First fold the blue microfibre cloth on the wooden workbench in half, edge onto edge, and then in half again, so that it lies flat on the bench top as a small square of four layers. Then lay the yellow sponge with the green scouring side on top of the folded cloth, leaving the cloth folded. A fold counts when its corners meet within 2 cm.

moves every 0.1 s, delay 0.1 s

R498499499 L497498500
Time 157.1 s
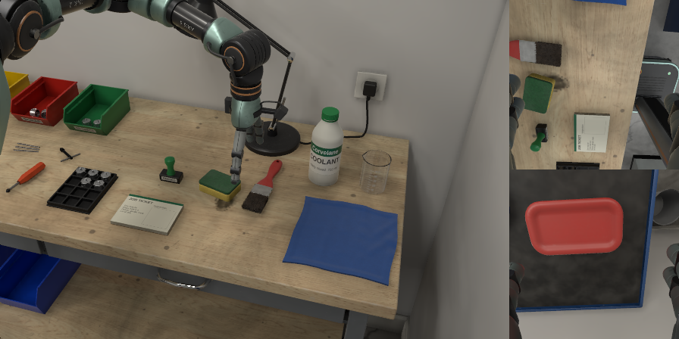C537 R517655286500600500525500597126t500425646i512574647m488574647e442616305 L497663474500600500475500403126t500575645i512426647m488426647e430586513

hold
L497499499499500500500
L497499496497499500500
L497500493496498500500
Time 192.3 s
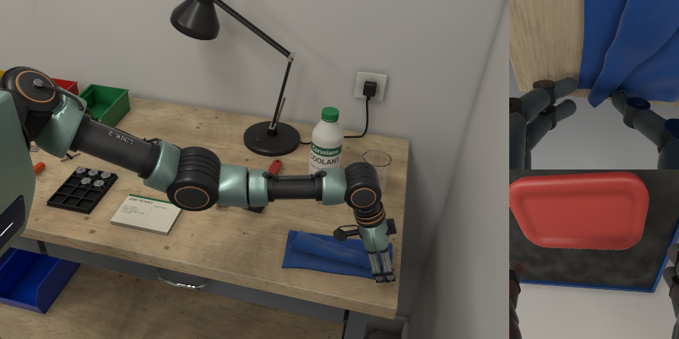C537 R517670286529593477527515595126t500425646i512574647m488574647e437663314 L573712444535594499513496599032t500525645i512476646m488476646e472655445

L496482501499505505500
L490474506497509510500
L482475513494513514500
L474481521493514514500
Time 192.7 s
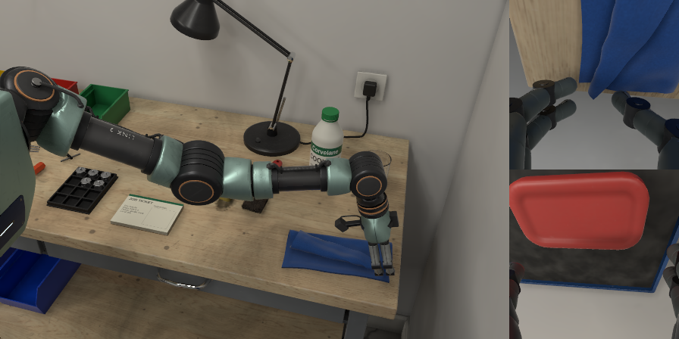C537 R517670286529593477527515595126t500425646i512574647m488574647e437663314 L571705445525597494522501597032t500525645i512476646m488476646e476648448

L468491525492513513500
L470499523494510510500
L475499519495508508500
L484499510497505505500
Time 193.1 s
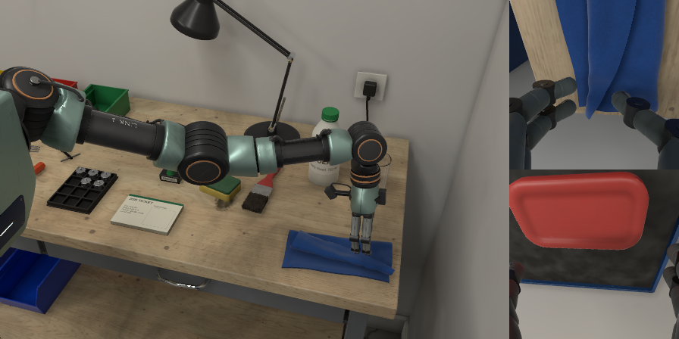C537 R517670286529593477527515595126t500425646i512574647m488574647e437663314 L559702454507598481537515592032t500525645i512476646m488476646e475647456

hold
hold
hold
hold
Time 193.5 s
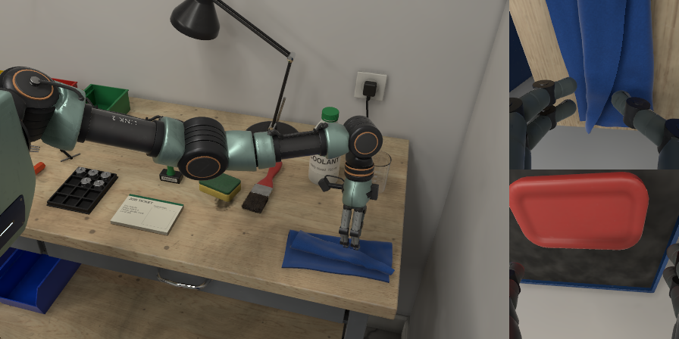C537 R517670286529593477527515595126t500425646i512574647m488574647e437663314 L557702456503598479540518590032t500525645i512476646m488476646e475646457

hold
hold
L497498499
hold
hold
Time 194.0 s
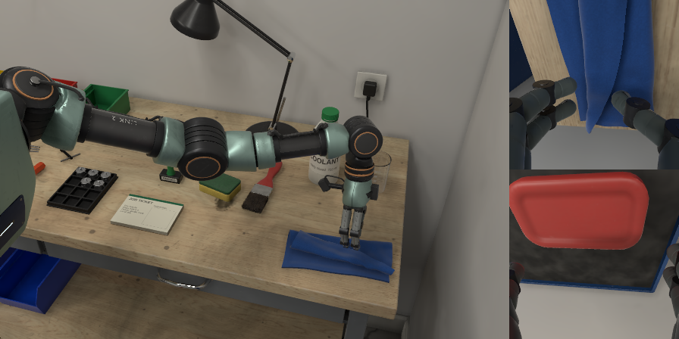C537 R517670286529593477527515595126t500425646i512574647m488574647e437663314 L556702456503598479540518590032t500525645i512476646m488476646e475647457

hold
L505503496499499495500
L512509492497499489500
L516515490496499487500
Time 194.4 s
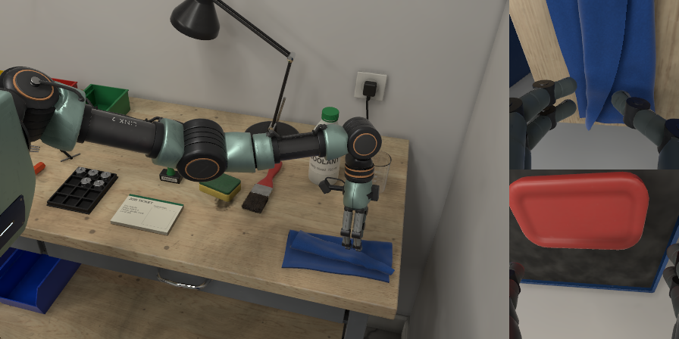C537 R517670286529593477527515595126t500425646i512574647m488574647e437663314 L560705454513596477540516590032t500525645i512476646m488476646e474649457

L515518491496499488500
L509518494498499492500
L502514497
L492507494501500503500
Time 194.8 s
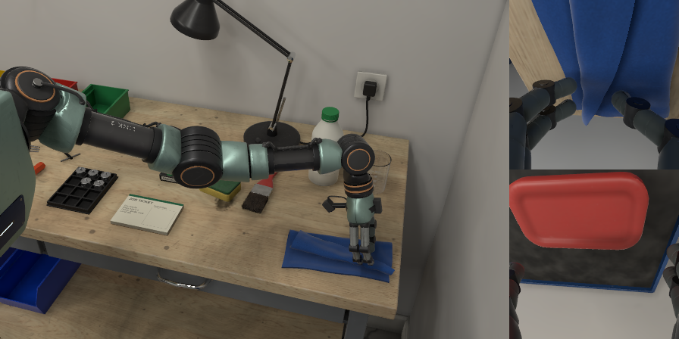C537 R517670286529593477527515595126t500425646i512574647m488574647e437663314 L565712452522594475541515590032t500525645i512476646m488476646e472652456

L484501488502501509500
L478498485503501512500
L474497485504502513500
L471498491503502512500
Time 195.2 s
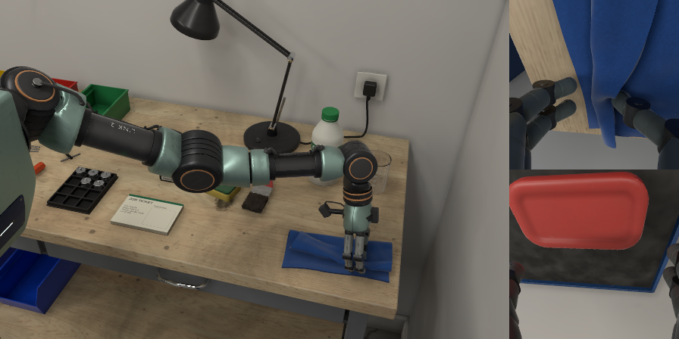C537 R517670286529593477527515595126t500425646i512574647m488574647e437663314 L555712446505598478540518590032t500525645i512476646m488476646e473652453

L469498496501501510500
L468499500500500508500
L468498502500501507500
L468498502499501506500
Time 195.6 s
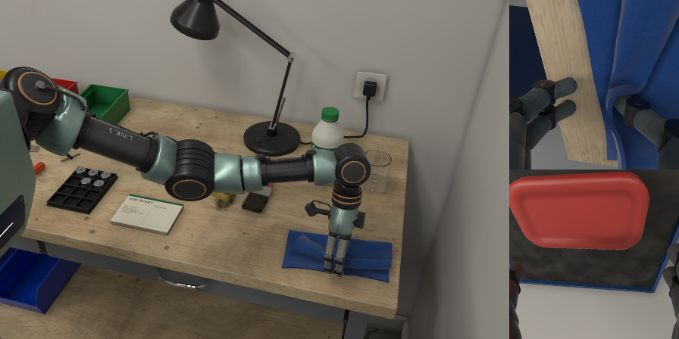C537 R517670286529593477527515595126t500425646i512574647m488574647e437663314 L544712446495598479539522590032t500525645i512476646m488476646e467660455

L468498501499500504500
L469498500
L469498500500500501500
L469497501
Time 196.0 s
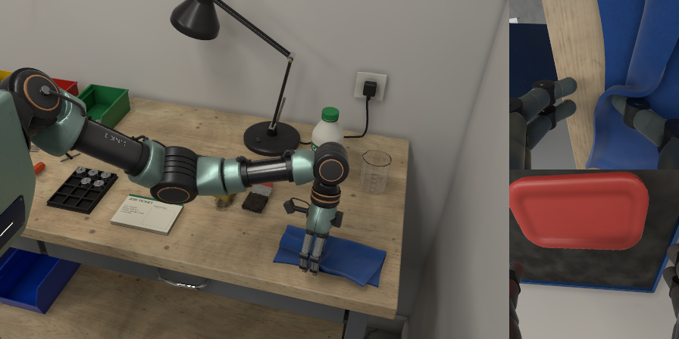C537 R517670286529593477527515595126t500425646i512574647m488574647e437663314 L532712446492597478538523590032t500525645i512476646m488476646e458668462

L469495500501500500500
L472489499503500497500
L475482497505500494500
L480477495507500492500
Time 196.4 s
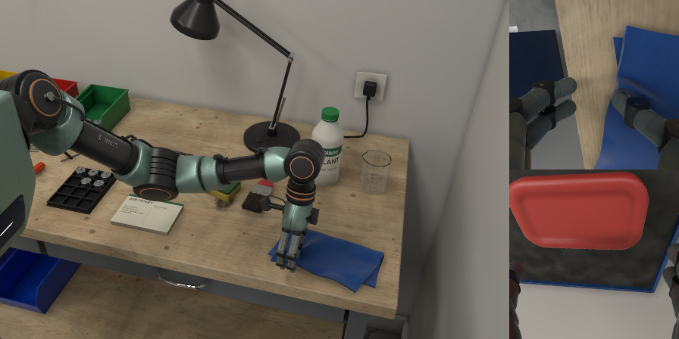C537 R517670286529593477527515595126t500425646i512574647m488574647e438663314 L520708446496598483539518590032t500525645i512476646m488476646e447672470

L483477495507499491500
L490485496504499494500
hold
hold
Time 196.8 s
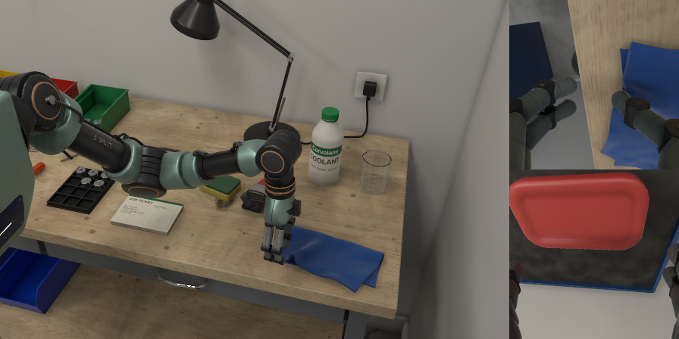C537 R517670286529593477527515595126t500425646i512574647m488574647e438663314 L516702444505599489539508592032t500525645i512476646m488476646e443674473

L500499500
hold
hold
hold
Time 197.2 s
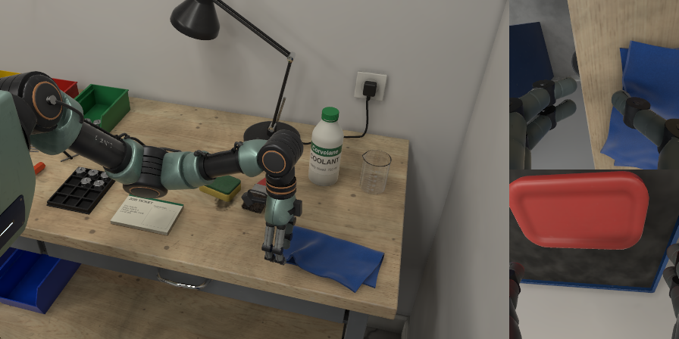C537 R517670286529593477527515595126t500425646i512574647m488574647e438663314 L517702444504599489539508592032t500525645i512476646m488476646e443674473

L499499500501500500500
hold
hold
L499499500
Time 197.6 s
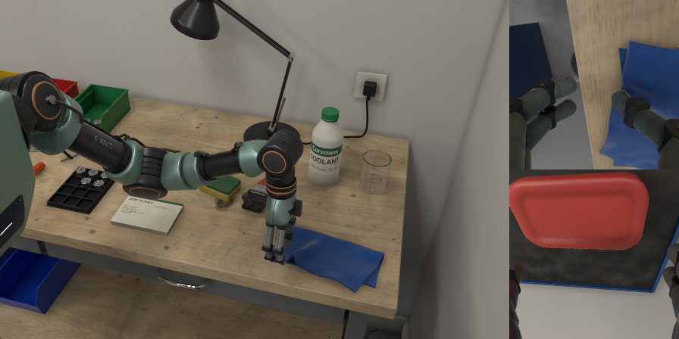C537 R517670286529593477527515595126t500425646i512574647m488574647e438663314 L517702445504599490539508592032t500525645i512476646m488476646e443674472

hold
L502498499500491500500
L507497497501474501500
L511496496502461502500
L513496495501456502500
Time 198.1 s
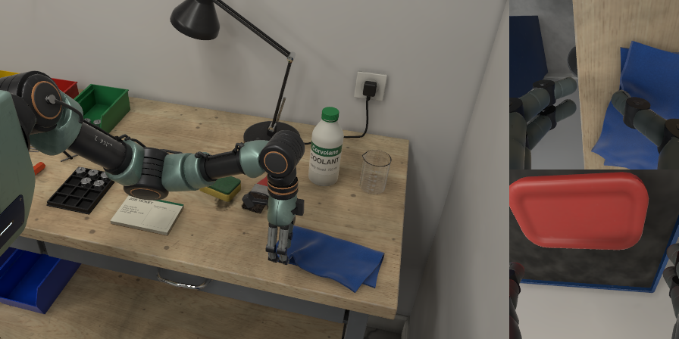C537 R517670286529593477527515595126t500425646i512574647m488574647e438663314 L520701444505600493509507599032t500525645i512476646m488476646e446674468

L514496495500455501500
L514496496500456500500
L515496496500456500500
L514498496499457499500
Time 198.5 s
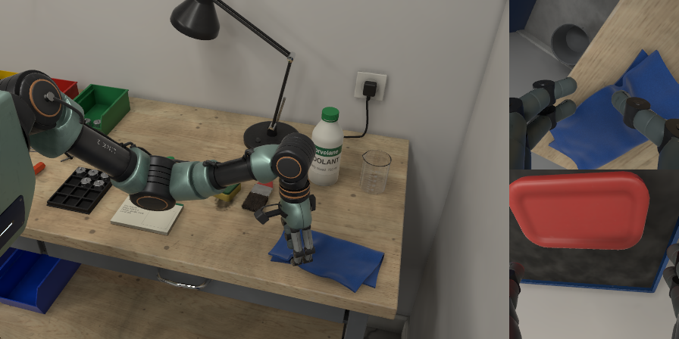C537 R517670286529593477527515595126t500425646i512574647m488574647e438663314 L526700442507600497447507585032t500525645i512476646m488476646e451674461

L514498496499457499500
L514498496499457498500
L514498495498456498500
L514498495498456498500
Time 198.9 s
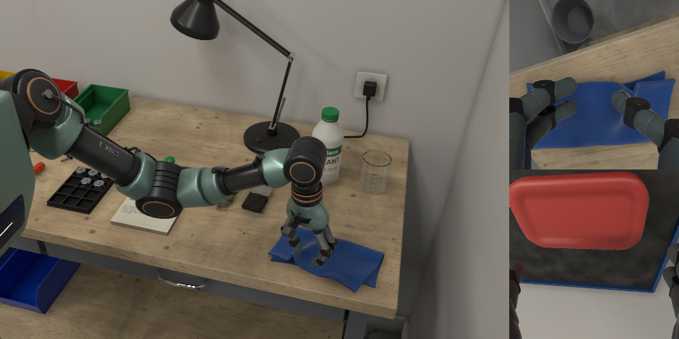C537 R517670286529593477527515595126t500425646i512574647m488574647e438663314 L532700441510600500411509545032t500525645i512476646m488476646e455673455

L514498496498456497500
L514499496497457496500
L515499496497456496500
L515500496497455496500
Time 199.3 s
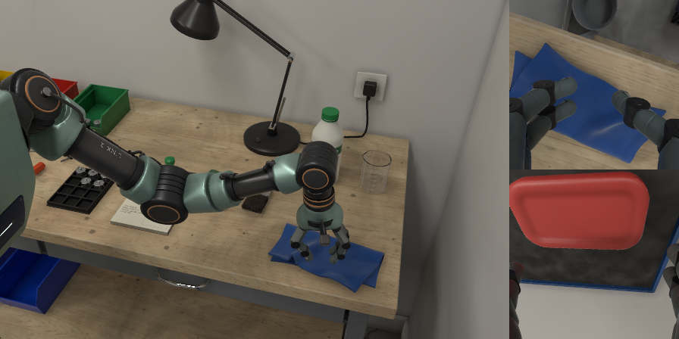C537 R517670286529593477527515595126t500425646i512574647m488574647e438663314 L539700440512599503402513484032t500525645i512476646m488476646e459671450

L514499496496456495500
L514500495496456495500
L514500496496457494500
L514501496495456494500
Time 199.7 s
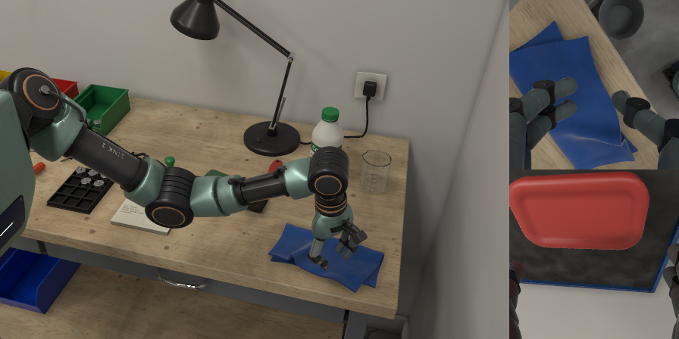C537 R517670286529593477527515595126t500425646i512574647m488574647e437663314 L546701438515599508437516424032t500525645i512476646m488476646e462668445

L514501496495456493500
L515501496495457493500
L514501495495457493500
L514501495494457492500
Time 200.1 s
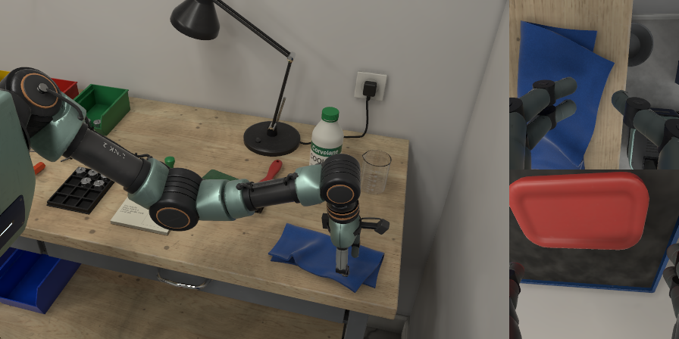C537 R517670286529593477527515595126t500425646i512574647m488574647e437663314 L552702437518598511487513402032t500525645i512476646m488476646e465665441

L511501497495466493500
L505500498498483497500
L500499500499495499500
hold
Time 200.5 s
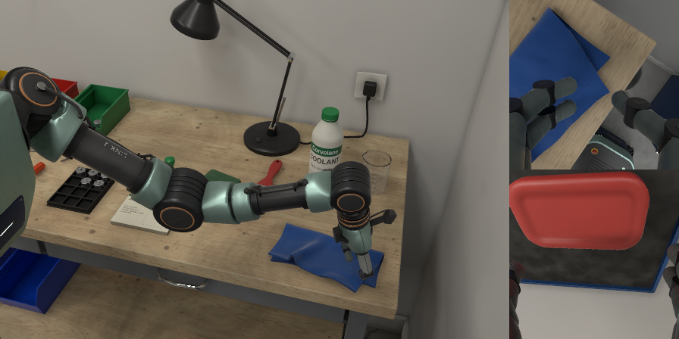C537 R517670286529593477527515595126t500425646i512574647m488574647e437663314 L556702436520597513526508404032t500525645i512476646m488476646e467663439

hold
L499509499500500500500
L499519499500499500500
L499525499501499500500
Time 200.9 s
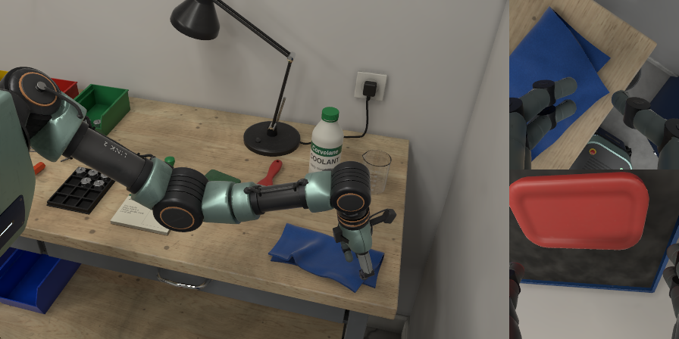C537 R517670286529593477527515595126t500425646i512574647m488574647e437663314 L556705436520597513527507404032t500525645i512476646m488476646e466664439

L500523500501499500500
L500519500
L499514500
L499507500
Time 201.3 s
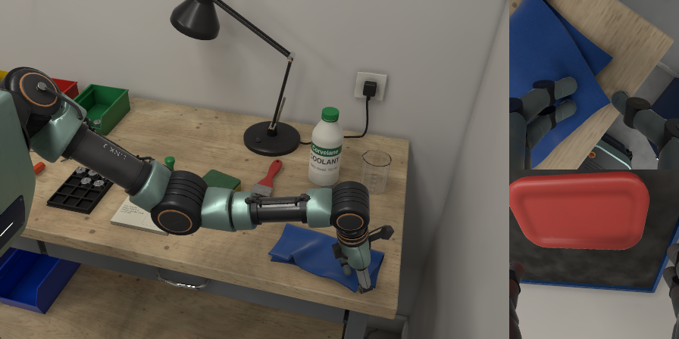C537 R517670286529593477527515595126t500425646i512574647m488574647e437663314 L557715436520597514528508404032t500525645i512476646m488476646e466665438

hold
Lm500500501
hold
hold
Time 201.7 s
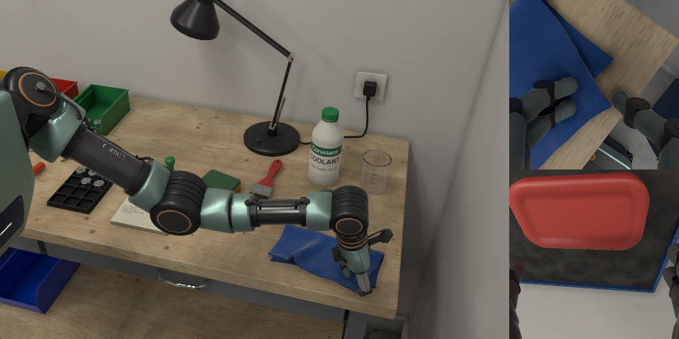C537 R517670286529593477527515595126t500425646i512574647m488574647e437663314 L557715436520597515528509404032t500525645i512476646m488476646e466665438

L498501500
hold
L498502500m500501501
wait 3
Lm500500501
hold
hold
L499502500t500495500i500504500m500505500
L499502501500501501500
L499502501501503501500t500495500i500504500m500506500
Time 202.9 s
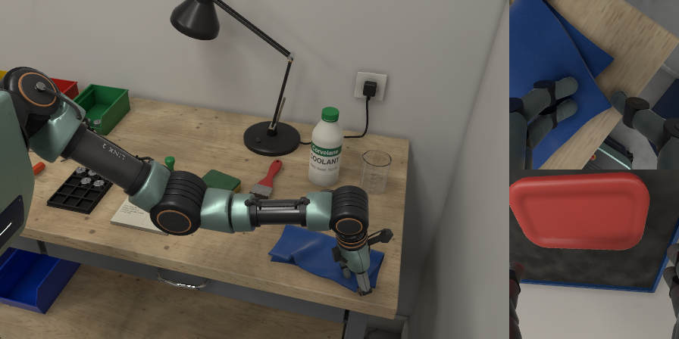C537 R517670286529593477527515595126t500425646i512574647m488574647e438663314 L557715436520597515528509404026t500522645i512479646m488478647e466664438

L498502501501505501500t500495500i500504500m500505500
L498502502501506501500t500495500i500504500m500505500
L497502503501506501500t500495500i500504500m500505500
L497502502501507501500t500495500i500504500m500505500
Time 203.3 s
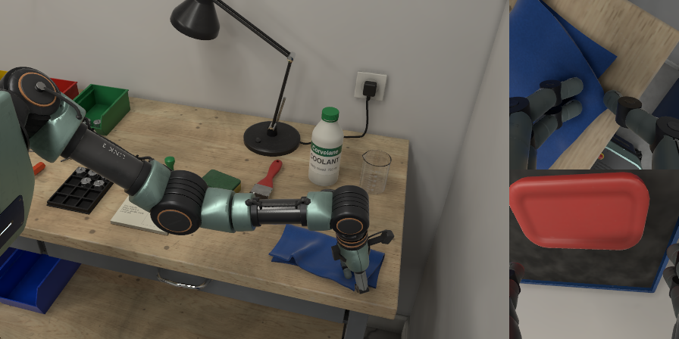C537 R517670286529593477527515595126t500425646i512574647m488574647e438663314 L556715437519597516520512403016t500516645i512483646m488483646e466664438

L497502502501509501500t500495500i500504500m500504500
L497501502501511501500t500495500i500505500m500504500
L497502502502512502500t500495500i500505500m500504501
L497502502502513502500t500495500i500505500m500503501
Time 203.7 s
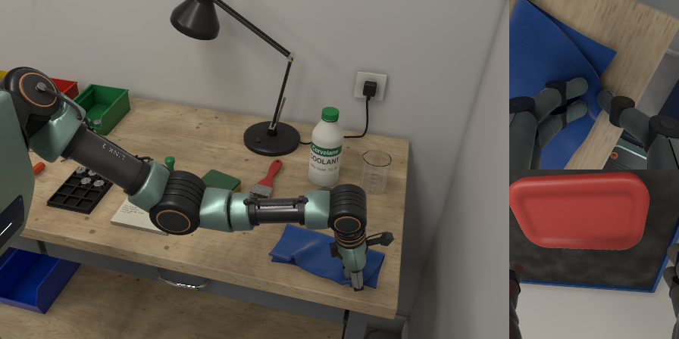C537 R517670286529593477527515595126t500425646i512574647m488574647e438663314 L556716438519597515504515401004t500510646i512488647m488489646e465665439

L498502501502512502500t500495500i500505500m500503501
L498502501502509501500t500495500i500505500m500504501
Lt500494500i500506500
Lt500494499i500506499m500504500
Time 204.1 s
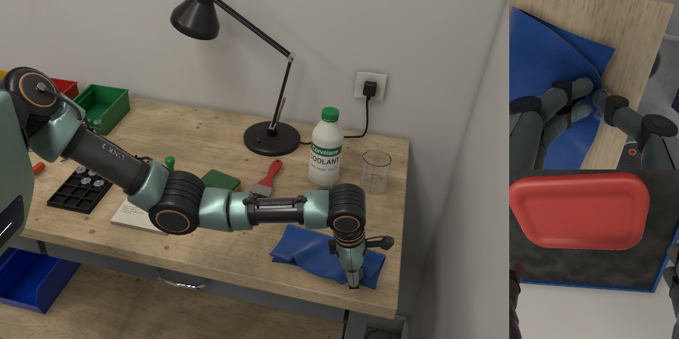C537 R517670286529593477527515595126t500425646i512574647m488574647e438663314 L555715438520597516494517402000t500507647i512491647m488491647e465666439

Lt500498499i500507499m500500499
Li500507499m500500499
Lt500491496i500505498m500505498
Lt500480490i500512493m500514495
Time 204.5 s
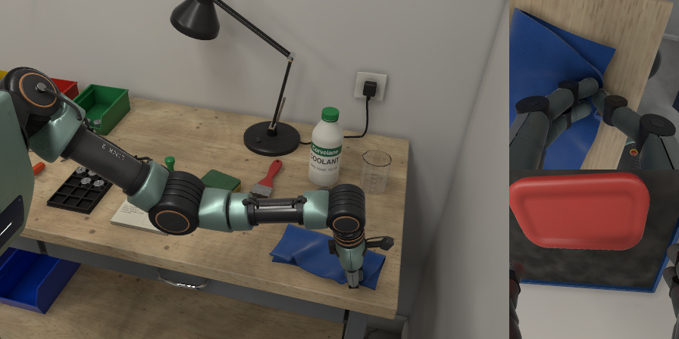C537 R517670286529593477527515595126t500425646i512574647m488574647e438663314 L556716438520597516494517402000t500506646i512496647m488490646e465666439

Lt500471482i500519488m500522490
Lt500470479i500520488m500525488
Lt500473481i500517490
Lt500479484m500518490
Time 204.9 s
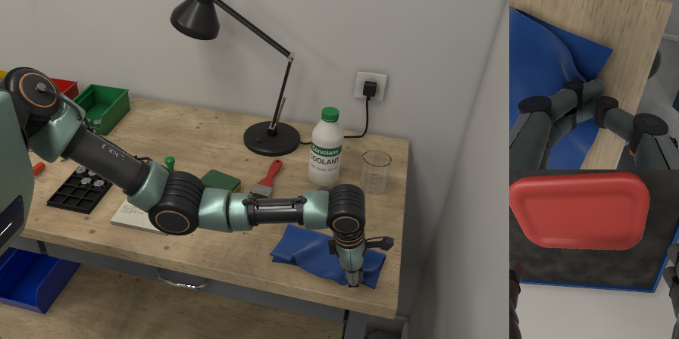C537 R517670286529593477527515595126t500425646i512574647m488574647e438663314 L555716438520597515494517402000t500494641i512503643m488501642e465666439

Lt500482487i500514492m500513493
hold
hold
L499491503m500514493
L500483506499500501500t500481486i500515491
